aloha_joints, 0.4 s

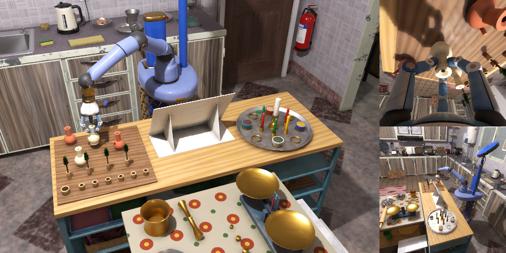R joints 39 53 -29 67 33 59 -69, 446 -490 121, 16 -7 -98, 99 -4 17, 19, tips 0 -19 147, 15 9 147, -13 8 146. Torso joints 591. Base. Camera 1940 -498 1176, -76 26 -59, 33 95 0
[0.672, 0.917, -0.502, 1.176, 0.577, 1.025, -1.205, 0.13, 0.000, -0.019, 0.147, 0.015, 0.009, 0.147, -0.013, 0.008, 0.146, 0.591, 0.000, 0.000, 0.000]

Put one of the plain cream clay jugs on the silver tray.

[0.520, 0.638, -0.503, 1.618, 0.507, 0.866, -1.285, 0.02, 0.000, -0.005, 0.140, -0.001, -0.002, 0.138, 0.002, -0.001, 0.137, 0.591, 0.000, 0.000, 0.000]
